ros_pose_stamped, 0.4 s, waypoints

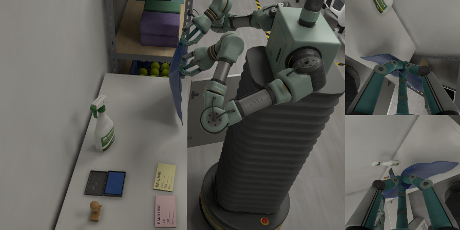R 474 -146 1183, 66 42 -62, -66 -7 -75, 3, tips 0 -9 148, 9 5 146, -9 4 147. L 475 63 1184, 68 -26 -69, 69 -9 72, 0, tips 0 6 147, 6 -1 145, -11 -5 146. Camera 522 1120 1929, -1 -72 -69, -100 -4 6
right_pose: {position: {x: 0.4743, y: -0.1459, z: 1.1827}, orientation: {x: -0.716, y: 0.546, z: -0.152, w: 0.407}}
right_gripper: {position: 0.0034}
right_thumb: {thumb_x: 0.0000, thumb_y: -0.0094, thumb_z: 0.1479}
right_index: {index_x: 0.0091, index_y: 0.0046, index_z: 0.1461}
right_middle: {middle_x: -0.0087, middle_y: 0.0038, middle_z: 0.1467}
left_pose: {position: {x: 0.4746, y: 0.0634, z: 1.1835}, orientation: {x: 0.710, y: 0.582, z: 0.196, w: 0.345}}
left_gripper: {position: 0.0004}
left_thumb: {thumb_x: 0.0000, thumb_y: 0.0061, thumb_z: 0.1474}
left_index: {index_x: 0.0062, index_y: -0.0007, index_z: 0.1446}
left_middle: {middle_x: -0.0109, middle_y: -0.0055, middle_z: 0.1463}

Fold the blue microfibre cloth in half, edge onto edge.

right_pose: {position: {x: 0.4742, y: -0.1457, z: 1.1828}, orientation: {x: -0.716, y: 0.548, z: -0.152, w: 0.405}}
right_gripper: {position: 0.0240}
right_thumb: {thumb_x: 0.0000, thumb_y: 0.0167, thumb_z: 0.1312}
right_index: {index_x: -0.0188, index_y: -0.0104, index_z: 0.1252}
right_middle: {middle_x: 0.0191, middle_y: -0.0112, middle_z: 0.1240}
left_pose: {position: {x: 0.4744, y: 0.0635, z: 1.1836}, orientation: {x: 0.711, y: 0.583, z: 0.195, w: 0.343}}
left_gripper: {position: 0.0245}
left_thumb: {thumb_x: 0.0000, thumb_y: -0.0184, thumb_z: 0.1308}
left_index: {index_x: -0.0194, index_y: 0.0110, index_z: 0.1242}
left_middle: {middle_x: 0.0175, middle_y: 0.0103, middle_z: 0.1248}
